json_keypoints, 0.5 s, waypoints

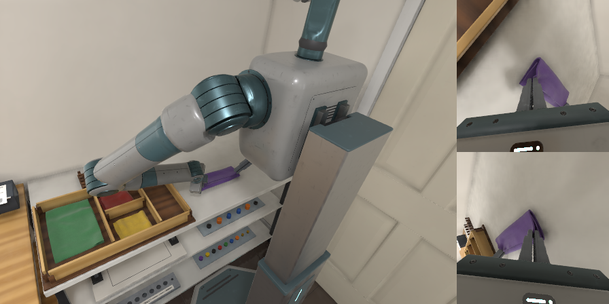R 434 -212 26, 37 49 -79, -57 -54 -61, 4. L 438 13 20, 40 -46 -79, 61 -51 61, 3. Base. Camera -319 550 855, 62 -56 -56, -60 -79 12
{"right": {"points": [389.2, -271.3, 120.8, 440.8, -205.5, 33.8, 426.9, -218.7, 19.0]}, "left": {"points": [389.2, 67.9, 115.6, 444.5, 7.1, 27.4, 430.5, 18.8, 13.5]}, "base": [0.0, 0.0, 0.000]}

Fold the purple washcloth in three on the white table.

{"right": {"points": [384.2, -271.0, 119.2, 435.7, -204.2, 32.8, 420.8, -218.5, 16.8]}, "left": {"points": [379.5, 70.8, 117.3, 435.8, 8.2, 30.9, 420.5, 21.3, 15.2]}}
